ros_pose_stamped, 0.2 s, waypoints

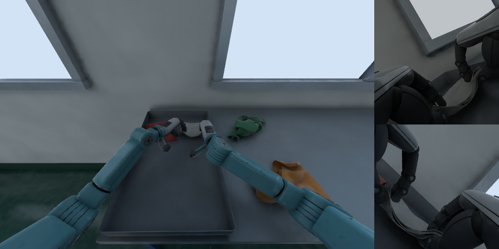R 654 -77 37, 59 4 -81, 80 5 59, 6, tips 15 37 124, 21 58 125, 4 58 125. L 656 21 34, 34 -47 -81, -76 37 -53, 7, tips 15 -36 124, 22 -58 125, 4 -59 125. Base. Head 0 40. Camera 198 0 468, 77 0 -64, 0 -100 0
right_pose: {position: {x: 0.6542, y: -0.0767, z: 0.0366}, orientation: {x: 0.649, y: 0.694, z: 0.228, w: 0.212}}
right_gripper: {position: 0.0057}
right_thumb: {thumb_x: 0.0149, thumb_y: 0.0370, thumb_z: 0.1242}
right_index: {index_x: 0.0209, index_y: 0.0575, index_z: 0.1253}
right_middle: {middle_x: 0.0043, middle_y: 0.0579, middle_z: 0.1251}
left_pose: {position: {x: 0.6555, y: 0.0207, z: 0.0342}, orientation: {x: -0.472, y: 0.827, z: -0.304, w: 0.030}}
left_gripper: {position: 0.0072}
left_thumb: {thumb_x: 0.0153, thumb_y: -0.0362, thumb_z: 0.1241}
left_index: {index_x: 0.0217, index_y: -0.0579, index_z: 0.1250}
left_middle: {middle_x: 0.0042, middle_y: -0.0590, middle_z: 0.1249}
base: {forward: 0.0000, left: 0.0000, turn_left: 0.000}
head: {pan: 0.000, tilt: 0.699}

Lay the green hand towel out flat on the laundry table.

right_pose: {position: {x: 0.6372, y: -0.0767, z: 0.0366}, orientation: {x: 0.648, y: 0.695, z: 0.228, w: 0.212}}
right_gripper: {position: 0.0161}
right_thumb: {thumb_x: 0.0149, thumb_y: 0.0300, thumb_z: 0.1242}
right_index: {index_x: 0.0209, index_y: 0.0645, index_z: 0.1253}
right_middle: {middle_x: 0.0043, middle_y: 0.0639, middle_z: 0.1251}
left_pose: {position: {x: 0.6395, y: 0.0237, z: 0.0353}, orientation: {x: -0.472, y: 0.827, z: -0.305, w: 0.030}}
left_gripper: {position: 0.0174}
left_thumb: {thumb_x: 0.0153, thumb_y: -0.0292, thumb_z: 0.1241}
left_index: {index_x: 0.0217, index_y: -0.0649, index_z: 0.1250}
left_middle: {middle_x: 0.0042, middle_y: -0.0650, middle_z: 0.1249}
base: {forward: -0.0002, left: 0.0001, turn_left: 0.000}
